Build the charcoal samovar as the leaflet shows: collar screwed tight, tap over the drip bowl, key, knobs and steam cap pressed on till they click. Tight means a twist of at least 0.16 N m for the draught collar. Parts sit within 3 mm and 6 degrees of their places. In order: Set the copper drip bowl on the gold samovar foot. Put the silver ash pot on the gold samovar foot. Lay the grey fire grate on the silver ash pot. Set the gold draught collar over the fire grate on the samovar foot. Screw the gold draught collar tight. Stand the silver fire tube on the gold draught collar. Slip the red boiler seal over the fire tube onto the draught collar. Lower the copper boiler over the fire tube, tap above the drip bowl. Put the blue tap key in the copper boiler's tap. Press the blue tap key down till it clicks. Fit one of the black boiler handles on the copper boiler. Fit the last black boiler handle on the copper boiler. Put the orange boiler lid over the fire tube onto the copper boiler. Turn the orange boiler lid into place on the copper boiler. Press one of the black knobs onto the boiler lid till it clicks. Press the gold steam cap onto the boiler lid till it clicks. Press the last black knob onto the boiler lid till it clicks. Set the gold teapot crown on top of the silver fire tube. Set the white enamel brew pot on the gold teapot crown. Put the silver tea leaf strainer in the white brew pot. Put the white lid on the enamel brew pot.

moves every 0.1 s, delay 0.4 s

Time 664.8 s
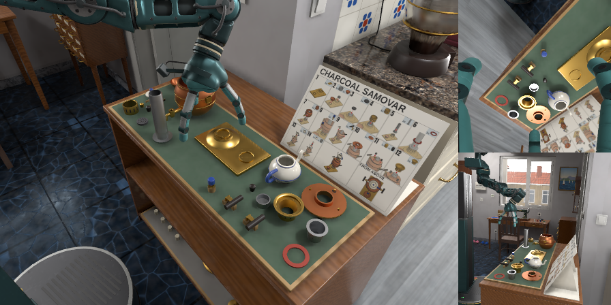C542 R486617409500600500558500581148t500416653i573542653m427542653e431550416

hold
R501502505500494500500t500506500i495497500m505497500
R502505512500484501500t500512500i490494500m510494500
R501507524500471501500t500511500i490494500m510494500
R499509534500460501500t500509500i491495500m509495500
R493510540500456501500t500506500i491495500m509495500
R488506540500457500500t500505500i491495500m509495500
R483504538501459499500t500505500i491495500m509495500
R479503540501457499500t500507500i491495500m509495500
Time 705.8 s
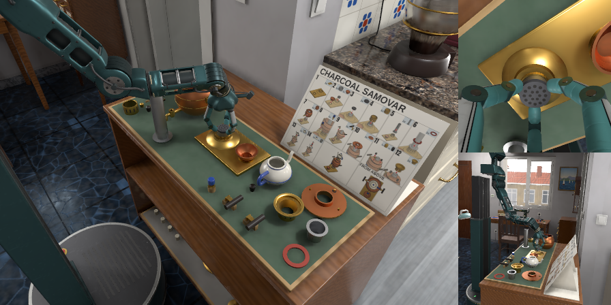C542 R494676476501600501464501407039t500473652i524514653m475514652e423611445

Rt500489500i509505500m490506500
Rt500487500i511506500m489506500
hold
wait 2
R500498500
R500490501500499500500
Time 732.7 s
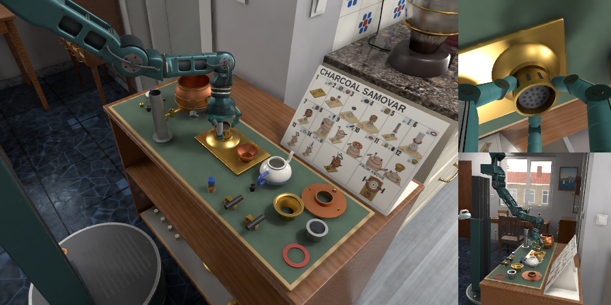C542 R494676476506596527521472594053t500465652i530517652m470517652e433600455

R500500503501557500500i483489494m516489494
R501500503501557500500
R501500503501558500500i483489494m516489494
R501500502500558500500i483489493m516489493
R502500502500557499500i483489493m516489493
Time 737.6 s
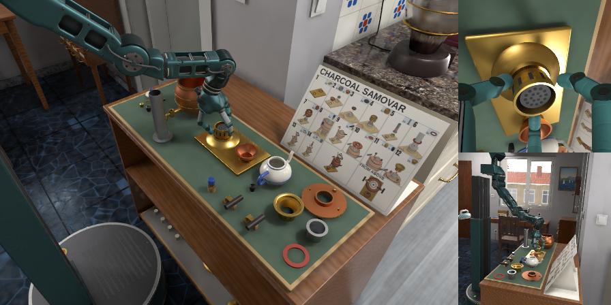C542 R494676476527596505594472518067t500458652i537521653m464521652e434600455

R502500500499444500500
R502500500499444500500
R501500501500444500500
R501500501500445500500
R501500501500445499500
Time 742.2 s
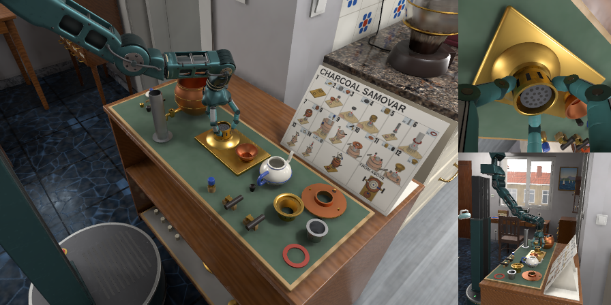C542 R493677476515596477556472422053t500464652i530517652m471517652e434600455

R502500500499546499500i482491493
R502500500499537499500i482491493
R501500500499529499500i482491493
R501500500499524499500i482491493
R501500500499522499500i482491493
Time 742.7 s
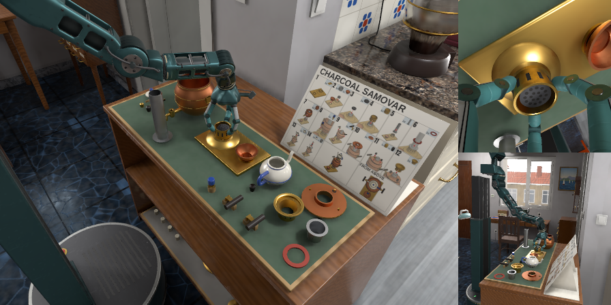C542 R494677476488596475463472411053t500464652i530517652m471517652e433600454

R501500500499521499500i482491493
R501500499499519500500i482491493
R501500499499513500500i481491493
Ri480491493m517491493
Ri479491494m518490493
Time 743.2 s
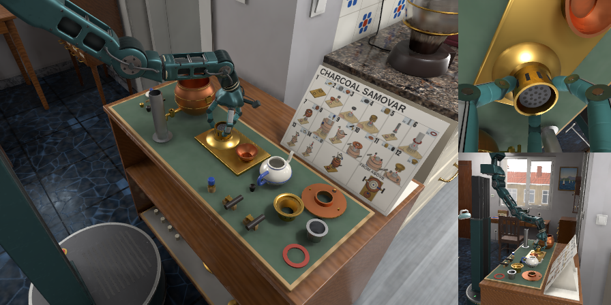C542 R494677477478596483425473439053t500465652i531518652m471517652e433601454

Rt500512496i479491493m519491493
Rt500509497i483492495m515492495
Rt500504499i493497499m506497499
Rt500499500i501500500m499500500
Rt500499500
Rt500498500i501501500m499501500
Rt500498500i501501500m498501500
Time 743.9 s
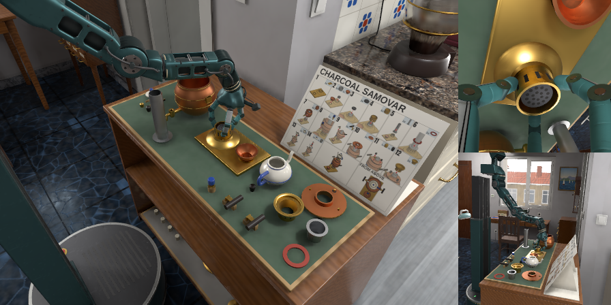C542 R494677477476596486418473450054t500467652i533519652m470517652e433601455

Rt500495500i504502500m495503500
Rt500494500m495503500
Rt500494500i502501500
Rt500498500
R500498500
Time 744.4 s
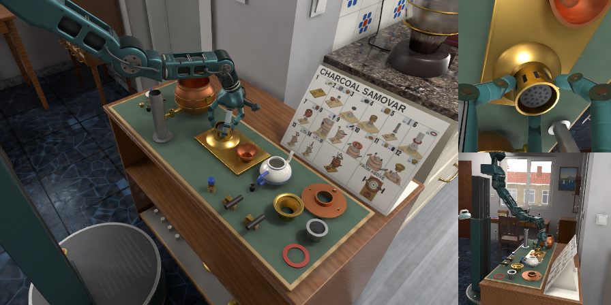C542 R494677477476596486417472451060t500463652i535520653m468519653e433601455

R500488500
R500478500500499500500
R500476501501495500500
R499479502503489501500
R499486503506477503500
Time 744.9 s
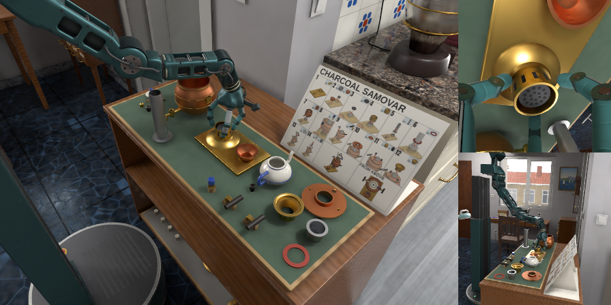C542 R494676476476596486417472451069t500458652i537521653m463521653e433601455

R500492505509464503500
R500497507511456502500
R499500507512453501500
R499501507512451500500
R499501507511450498500
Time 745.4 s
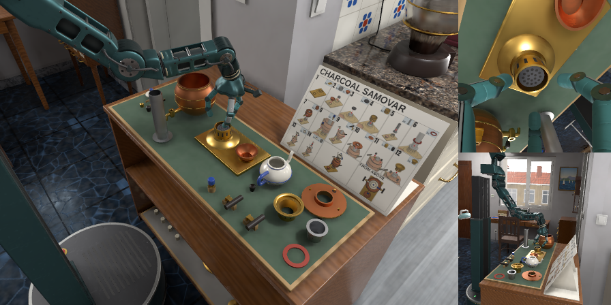C542 R494666478478597486433475430068t500458652i537521653m463521653e432603453

R499502507510450495500
R498502507509450493500
R497502507508450492500
R497502506506450491500
R497503506504450490500
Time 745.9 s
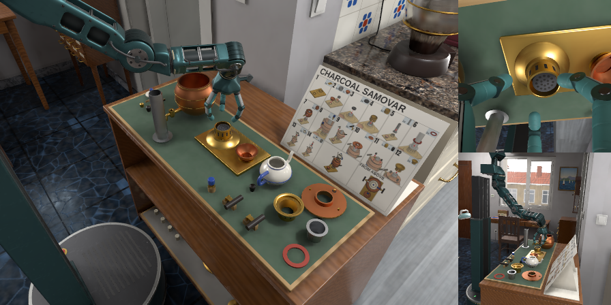C542 R494666482490599491515493401068t500458652i537521653m463521653e439595452

R497502507501450490500
R496502506499450491500
R497502506497450492500
R497502506495450493500
R497501506493450494500
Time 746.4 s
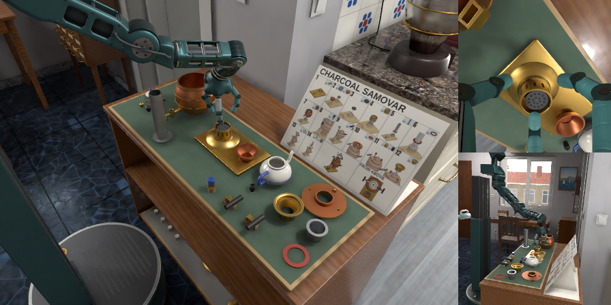C542 R493667485510599502588492453068t500458652i537521653m463521653e442590455

R496500505491450497500
R495499504490450499500
R494497503490450500500
R492495501491450502500
R489492499491450504500
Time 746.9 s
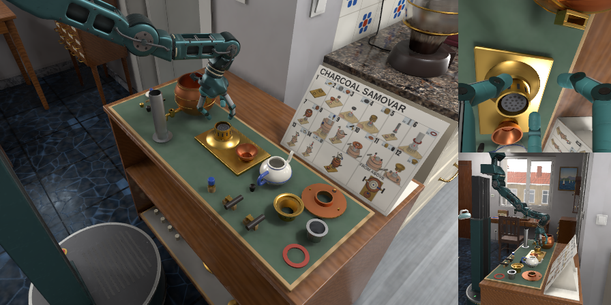C542 R491668488518598508588481543068t500458652i537521653m463521653e440590463

R485489497492450504500
R480485495493449505500
R476480493494449506500
R471476491495451506500
R467474489497454506500
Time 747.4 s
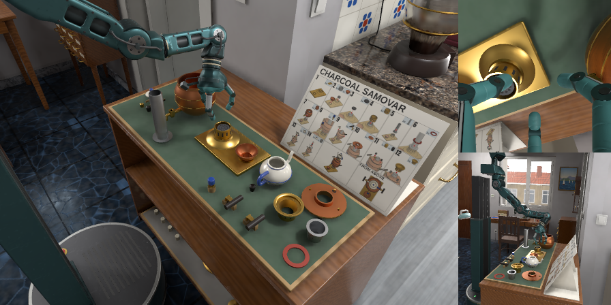C542 R487665489508600504517494598068t500458652i537521653m463521653e432595469

R463472489499454505500
R458471490501454503500
R454471491502455501500
R451473493503455500500
R453477496503460499500
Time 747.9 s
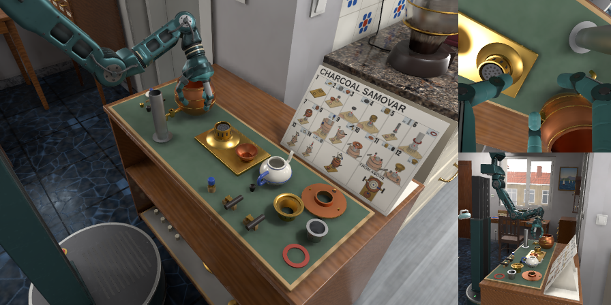C542 R472653484496600497433499574068t500458652i537521653m463521653e413612462

R457482498503466499500
R467488500502474500500
R477493502502483500500
R488497502501491500500
R495499501
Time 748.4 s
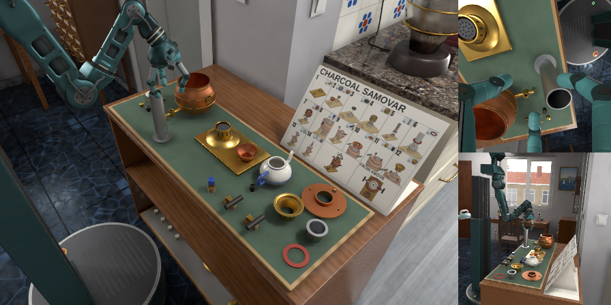C542 R448639480499600498400499506068t500458652i537521653m463521653e393623450

hold
hold
R500507500501500501500t500501500i499499500m501499500
R500515500t500504500i496497500m505497500
R500520500
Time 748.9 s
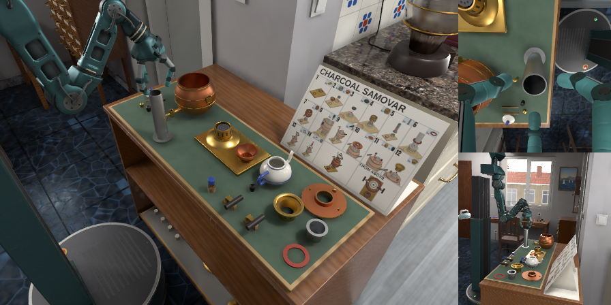C542 R439636481501600499401500483068t500458652i537521653m463521653e387624445

R500520500t500504500i496497500
R499516500500501500500t500504500i495497499m506497499
R500511500t500513497i483490495m517490494
R500506500t500502500i496498499m504498499
Rt500498501i503502501m496503501
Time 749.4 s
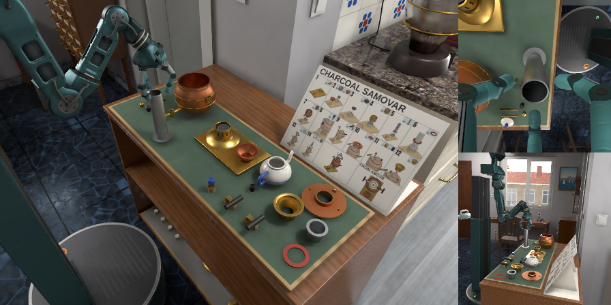C542 R439643481500600500401500483061t500461652i534520653m467519653e384625442

Rt500494502i508505503m490505503
Ri505503502
Rt500503500i498499500m502499500
Rt500506500i495497500m505497500
hold
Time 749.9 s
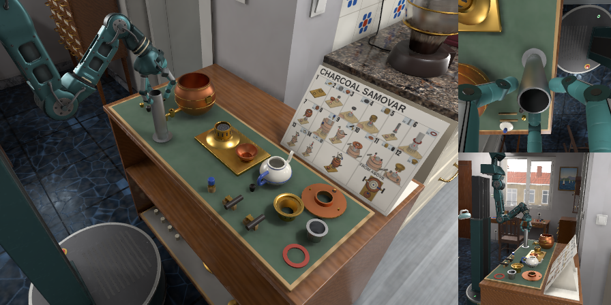C542 R439647481499600500401499484050t500465652i528516652m472516652e382625440

Rt500506500i495497500m505497500
Rt500506500i495497500m505497500
Rt500506500i495497500m505497500
Rt500502499i498499499m502499499
Rt500509496i488493495m511493495
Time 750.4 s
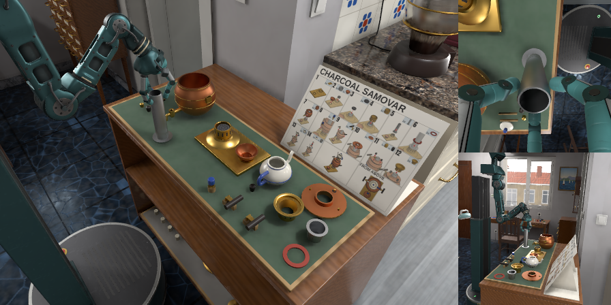C542 R439647481499600500401499484046t500469653i527516653m473516653e382625440

Rt500517492i478488489m521488489
Rt500523489i472484484m527484484
Rt500522490
hold
R500498500m526485486
R500491500
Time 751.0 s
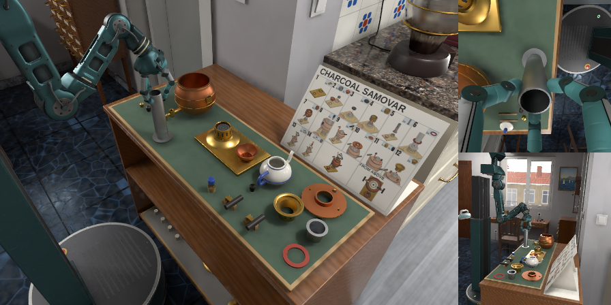C542 R439647481499600500401499484038t500473652i524514652m476514652e382625440

R500484500
R500483500
R500485500
R500490500
hold
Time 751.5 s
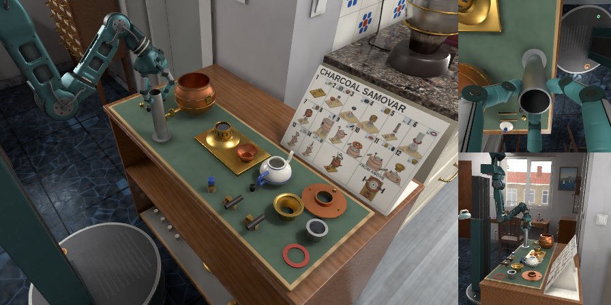C542 R439646481499600500401500484037t500474652i523514652m477514652e382625440

hold
hold
R509496500500504500500
R519493499500508500500
R531489498500514500500
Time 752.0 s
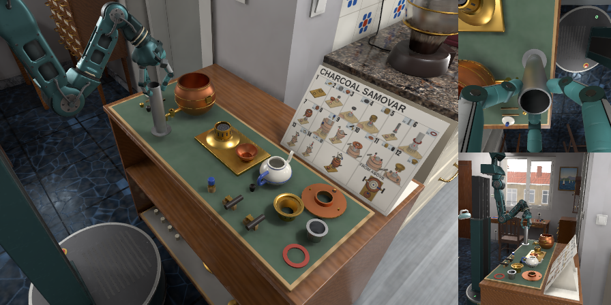C542 R439640481499600500401499484037t500474652i523513652m477514652e385625443

R539486497500518500500
R546482496500521500500
R548482496500523500500
R549482496500523500500
R549483496499523500500
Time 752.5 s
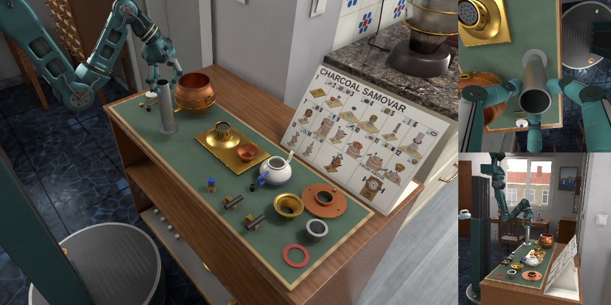C542 R449636480499600500400499499037t500474652i523513652m477514652e391623448

R548485496499523500500
R547488496500522499500
R541493496500518499500
R533497497500515499500
R522499498500511499500
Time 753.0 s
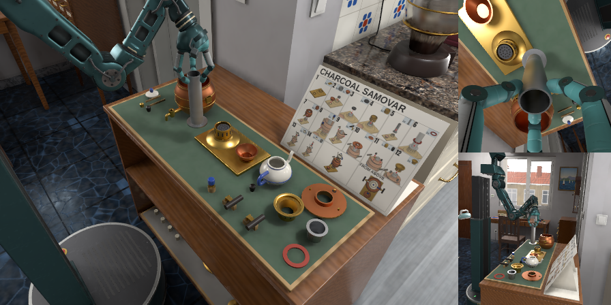C542 R475627478498600501409498541037t500474652i523513652m477514652e414613458

R514499499500507499500
R506499500
hold
hold
R500505500
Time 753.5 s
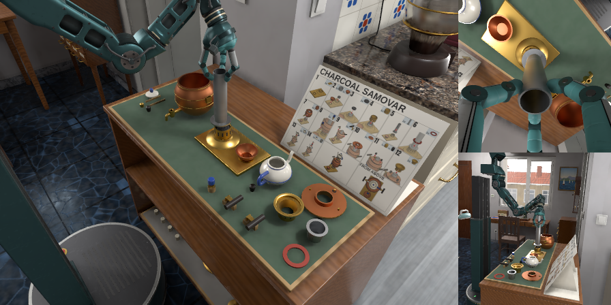C542 R493625476499600501424498565037t500474652i523513652m477514652e429602461

R500511500
R500514500499501500500
R499511500
R499506500500500500500
hold
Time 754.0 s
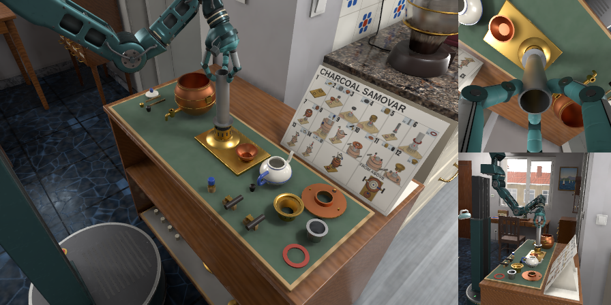C542 R494627476499600501425499566037t500474652i523513652m477514652e430601462

hold
R500500500
R500501500t500516494i479488490m520489491
Rt500506498i493496497m507496497
Rt500499500i501500500m499500500
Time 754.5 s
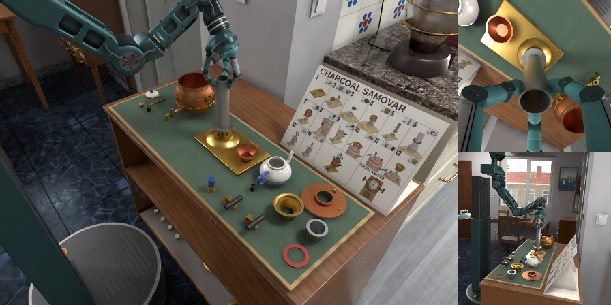C542 R494631476499600500425499566037t500474652i523513652m477514652e428602461

Rt500499500
Rt500498500i501501500m499501500
Rt500498500i501501500m499501500
R500500500t500495500i504502500m496502500
Ri504503500m496502500
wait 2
R500498500
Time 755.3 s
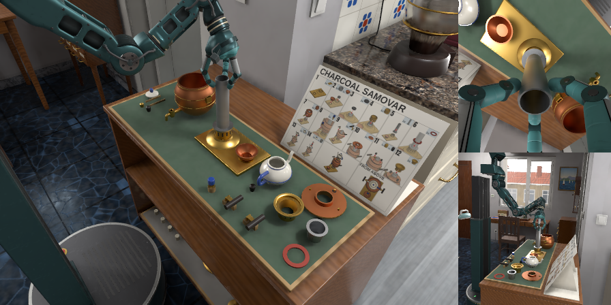C542 R494631476499600500425499566043t500470652i526515653m474515652e428603461

R500491500
R500483500
R500482500
R500486500
R500492500
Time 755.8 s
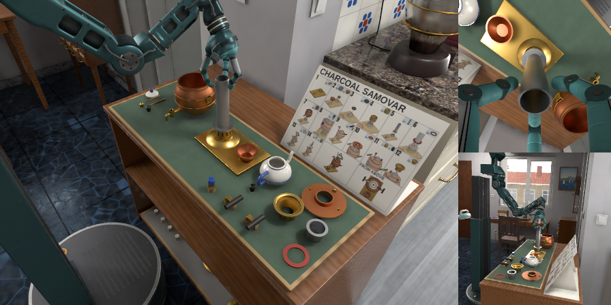C542 R494630476499600500425499566052t500466652i530517653m471517652e428602461

hold
R500500500
hold
Rt500499500
Rt500492502i506503502m494504502
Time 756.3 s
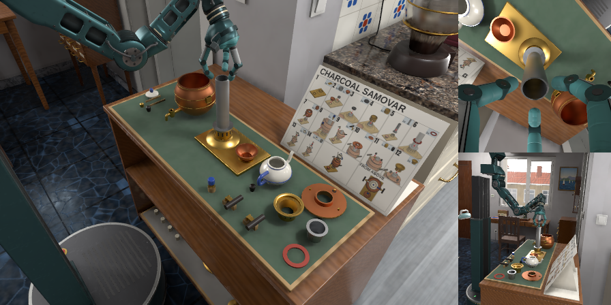C542 R494624476499600501425499566052t500466652i530517653m471517652e431600462

Rt500478504i520511504m480512504
Rt500462503i534520502m466520503
Rt500461499i536521498m464521498
Rt500472496i526515496m474515496
Rt500485496
Rt500494498
hold
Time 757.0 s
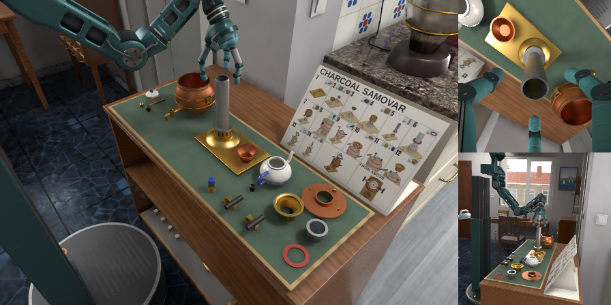C542 R494624476499600500425499566109t500437657i554531657m446531657e431600462

hold
R490504498500498500500t500506500i498499499m502499499
R477510495500496499500t500514500i493496500m507496500
R462516494500493499500i490494500m510494500
R452520497499491499500t500509500i490494500m510494500
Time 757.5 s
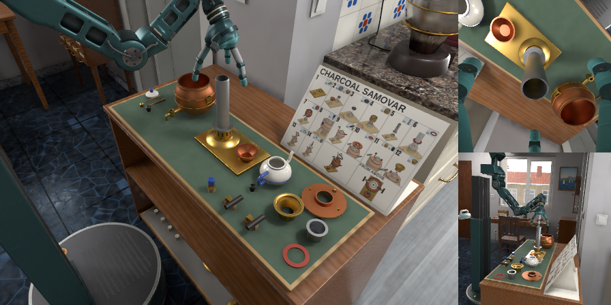C542 R494624476499600500425499566148t500415652i573542653m427542653e431600462

R448523505500487500500t500505500i491495500m510494500
R448523515500483501500t500504500i491495500m509495500
R449523522500481502500t500504500i491495500m510494500
R451523525500480501500t500505500i491495500m510494500
R451523527500479501500t500507500i491495500m510494500
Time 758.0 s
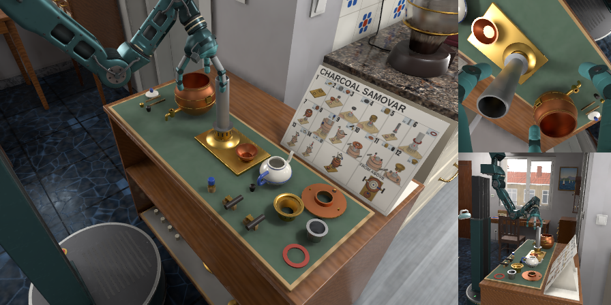C542 R477631475501600500418501557125t500430653i562536653m439535653e418611458

R451522527500480501500t500508500i491495500m510494500
R451522527501480501500t500508500i491495500m510494500
R453521527501480500500t500508500i490494498m510494495
R458519525501482500500t500508500i490494494m510494490
R465516521501485501500t500508500i490494489m510494486
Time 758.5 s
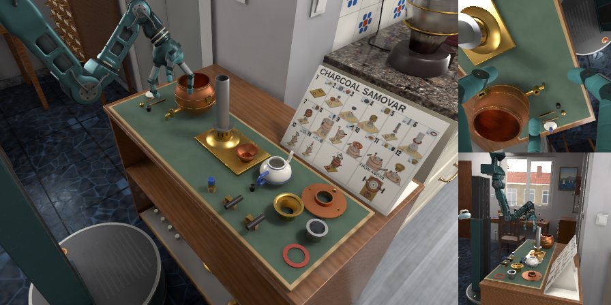C542 R449643487500600500403500523098t500438653i549528653m453527653e395622453

R475512515501489501500t500510497i489494486m510494488
R484508509500493501500t500512492i490494489m510494493
R492504504t500512489i491495494m509495497
R498501501501499500500t500512487i491495498m505497499
Rt500511491i495497500m504497500
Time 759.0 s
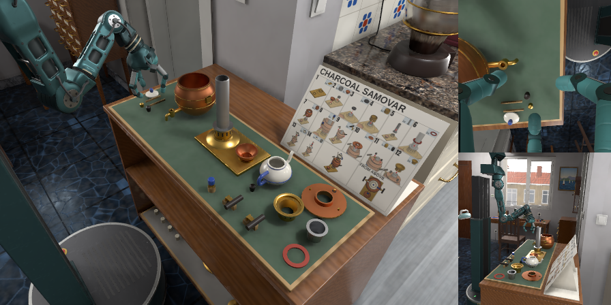C542 R427653500500600500400500491065t500451653i533519645m470518641e382625446

Rt500509495i496498500
Rt500507499m502499500
Rt500505500
Rt500504500
Rt500503500
